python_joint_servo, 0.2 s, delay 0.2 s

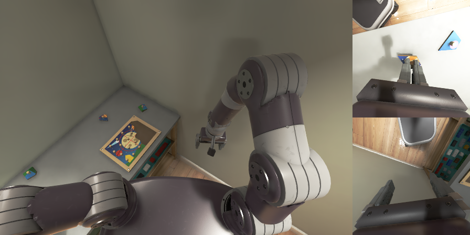R joints -14 15 31 121 0 13 14, 326 -123 923, 0 0 -100, 0 100 0, 94. L joints 115 53 9 105 -1 12 -77, -100 532 821, 0 0 -100, -61 79 1, 11. Torso joints 741. Base. Camera 10 6 1605, 56 3 -83, 6 -100 0
right.servo_j([-0.238, 0.270, 0.533, 2.115, -0.001, 0.224, 0.239])
right.gripper.move(0.094)
left.servo_j([2.004, 0.928, 0.163, 1.833, -0.009, 0.211, -1.340])
left.gripper.move(0.011)
torso.move(0.741)
base.move(0.000, 0.000, 0.000)

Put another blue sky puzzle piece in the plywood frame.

right.servo_j([-0.238, 0.270, 0.532, 2.115, 0.002, 0.225, 0.236])
left.servo_j([1.728, 0.776, 0.258, 2.078, 0.039, 0.059, -1.158])
left.gripper.move(0.000)
